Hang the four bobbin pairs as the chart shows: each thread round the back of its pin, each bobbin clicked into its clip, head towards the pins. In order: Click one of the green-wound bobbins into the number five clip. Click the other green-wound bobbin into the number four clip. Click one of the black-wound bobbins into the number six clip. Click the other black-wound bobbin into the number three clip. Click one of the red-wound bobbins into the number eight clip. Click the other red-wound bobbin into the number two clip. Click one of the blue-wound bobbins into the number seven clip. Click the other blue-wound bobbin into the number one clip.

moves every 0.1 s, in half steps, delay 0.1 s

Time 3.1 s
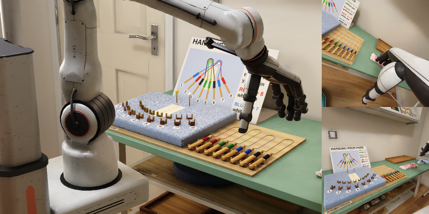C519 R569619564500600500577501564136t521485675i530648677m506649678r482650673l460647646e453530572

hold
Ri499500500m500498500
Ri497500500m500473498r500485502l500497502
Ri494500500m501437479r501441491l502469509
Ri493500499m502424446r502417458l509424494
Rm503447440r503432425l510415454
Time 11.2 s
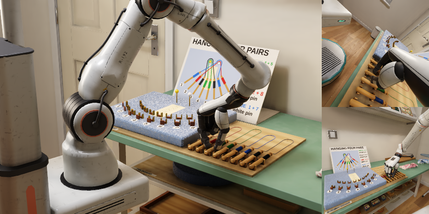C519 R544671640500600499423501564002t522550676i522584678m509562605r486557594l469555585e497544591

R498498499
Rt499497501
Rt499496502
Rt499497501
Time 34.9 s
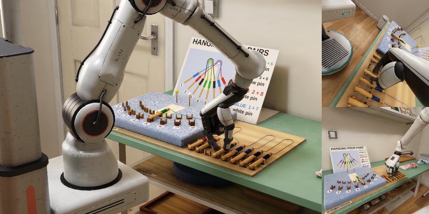C519 R551669636516598487425520563007t521546677i522587678m509562606r486557594l470555584e492541590

R498506499
R498506499
R498506499
R498506499
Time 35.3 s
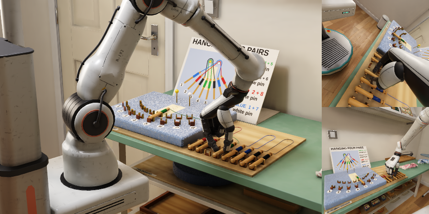C519 R551671636516598487425520563007t521546677i522587678m509562606r486557594l470555584e492541591

R498508499
Rt500499500
R500498497i499501500
hold
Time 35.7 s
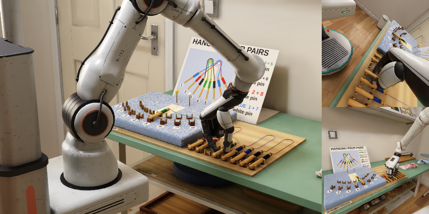C519 R551671636516598487425520563006t521547677i522586678m509562606r486557594l470555584e492541591

hold
hold
hold
hold
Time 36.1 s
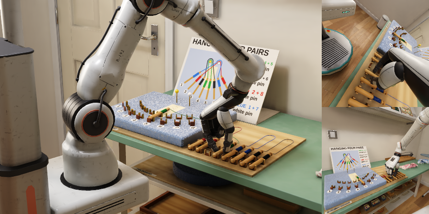C519 R551671636516598487425520563006t521547677i522587678m509562606r486557594l470555584e492541591

Rt500503500i500497500
Rt500505500i501496500
Ri501495500
Rt500504500i501495500
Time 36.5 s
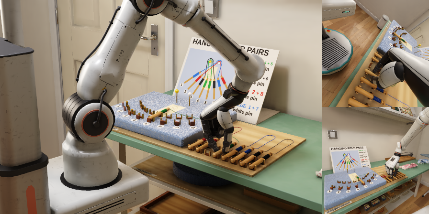C519 R551671636516598487425521563001t522551677i523583678m509562606r486557594l470555584e492541591

Rt500501500i500499500
Rt500506498i500495498m500500498r500500498l501500499
Rt501511496i501489496m500499495r500500496l501501496
Rt501514495i502486495r500500496
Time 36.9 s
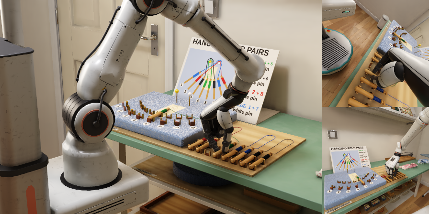C519 R551671636516598487425520563000t522552676i523582678m509562604r486557592l470556582e492541591

Rm500500495r500500496l501501496
Rt501514496m500500495r500500496l501501497
Rr500501496l501501497
Rm500500496r500501496l500501497
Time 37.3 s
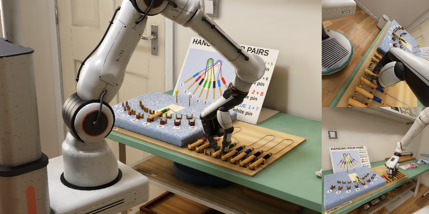C519 R551671636516598487425520563000t522553676i523581678m509562597r486558586l470557577e492541591

Rm500500496r500501496l500501497
hold
Rm500500496r500501496l500501497
R497498500
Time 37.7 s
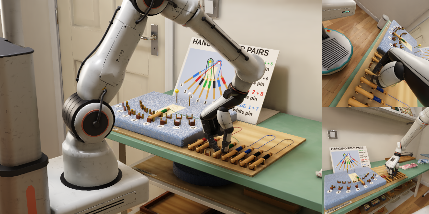C519 R551671636516598487425521563000t522553676i523581678m509562593r486559582l470559573e492541591

Rm500501496r500501497
Rr499502498l500501499
hold
hold
R498486499
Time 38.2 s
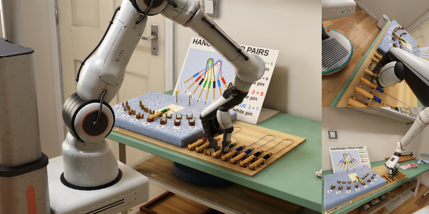C519 R551671636516598487425521563000t522552676i523581678m509563590r485560579l469560572e492541591

R498468499
R497446500
R496432502
R495428506i501492497m500501499
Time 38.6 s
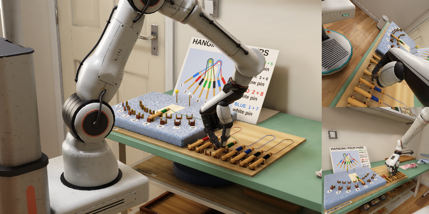C519 R550663636516598487425520563000t522559675i524575676m509563589r485561579l469560572e487539589

R491430511499498502500t500496502i499505502m500499516r500497514l501496513
R500516497500500500500t499499502i499503502
Ri500501502m499499513
Rt500503501i500498501
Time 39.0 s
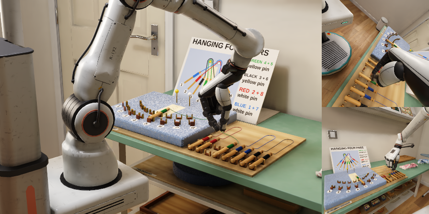C519 R550659636516598487425521563000t521557677i523579678m509562604r485557592l470556584e487538588

Rt500503500i500496500
Rt500503499i500497499
Rt501504498i501495498m500500499l500500499
R500502497502500501500t500500499i500500499
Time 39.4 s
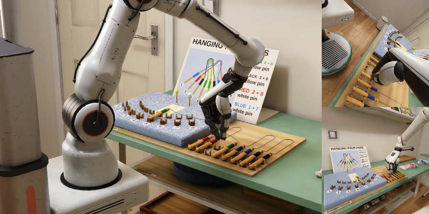C519 R550659636516598487425521563000t521558677i523577678m508562606r485558593l470556585e487538588

R501506496505500504500t500493500i499505500m501500500
R502510494505500507500t500490500i499508500m500500501l501500500
R501514496505500507500
R503514497506500508500
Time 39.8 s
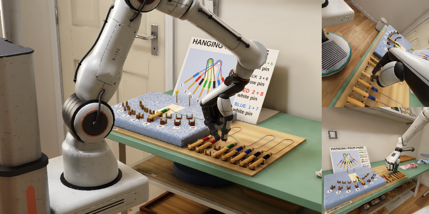C519 R550662636512599490424515563002t521550676i522583678m509562606r485558593l470556584e490540588

R503512497506500508500
R501512496506500508500
R498512496506500508500
R500512494505500507500
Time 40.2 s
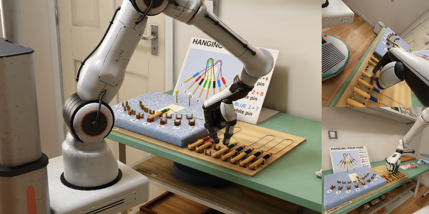C519 R550665636506600495423508564003t521548676i522583678m509562606r485558593l470556584e494542589

R501510496505500504500
R500506497505498504500
R498504496
hold
